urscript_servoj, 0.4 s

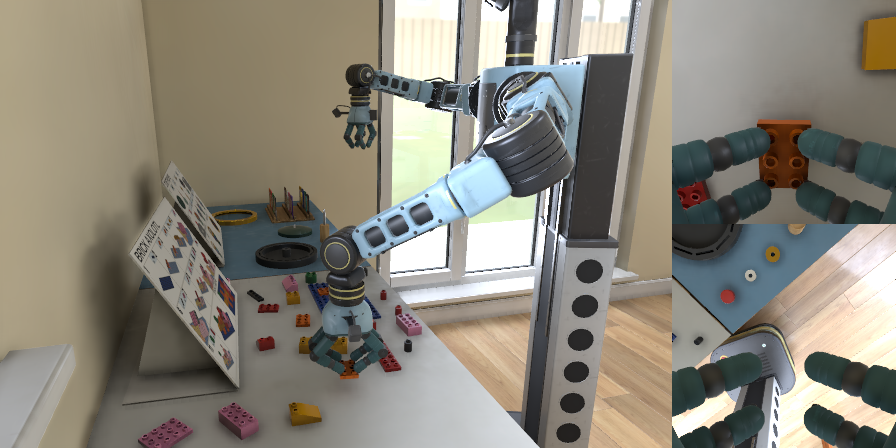R joints 84 75 -71 112 -87 103 -33, 421 -339 317, 0 0 -100, -34 -94 1, 22, tips 19 -19 109, 19 19 109, -19 20 109, -19 -20 109. L joints 55 76 -88 93 -101 59 33, 400 431 36, 0 0 -100, 97 22 0, 14, tips 19 15 108, 19 -15 109, -19 -15 109, -19 15 109. Torso joints 713. Base. Camera 336 1191 511, 10 -96 -27, -99 -10 -1
servoj([1.4592, 1.3139, -1.2352, 1.9584, -1.5118, 1.7961, -0.5788]) # right
rq_move(205) # right
set_thumb([0.019, -0.019, 0.109]) # right
set_index([0.019, 0.019, 0.109]) # right
set_middle([-0.019, 0.020, 0.109]) # right
set_ring([-0.019, -0.020, 0.109]) # right
servoj([0.9653, 1.3256, -1.5373, 1.6292, -1.7671, 1.0289, 0.5800]) # left
rq_move(223) # left
set_thumb([0.019, 0.015, 0.108]) # left
set_index([0.019, -0.015, 0.109]) # left
set_middle([-0.019, -0.015, 0.109]) # left
set_ring([-0.019, 0.015, 0.109]) # left
set_torso([0.713])
set_base([0.000, 0.000, 0.0000])

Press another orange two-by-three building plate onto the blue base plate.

set_thumb([0.019, -0.019, 0.108]) # right
set_middle([-0.019, 0.019, 0.109]) # right
servoj([0.9901, 1.2540, -1.5405, 1.7641, -1.8701, 1.1012, 0.5820]) # left
rq_move(254) # left
set_thumb([0.019, 0.008, 0.103]) # left
set_index([0.019, -0.004, 0.101]) # left
set_middle([-0.019, -0.004, 0.101]) # left
set_ring([-0.019, 0.005, 0.102]) # left
